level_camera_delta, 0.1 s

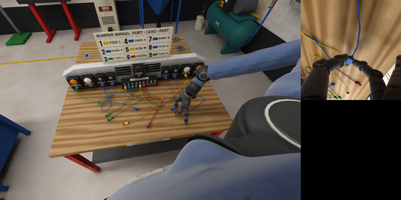R 193 830 543, -24 97 4, 25 10 -96, 66, tips 0 -18 177, 15 126 155, -15 14 177. Base. Head -30 53. Camera 1752, 0 80 60, 100 0 0

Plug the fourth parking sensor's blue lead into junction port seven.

R474497525501520499485t500507498m500489495 B500500500
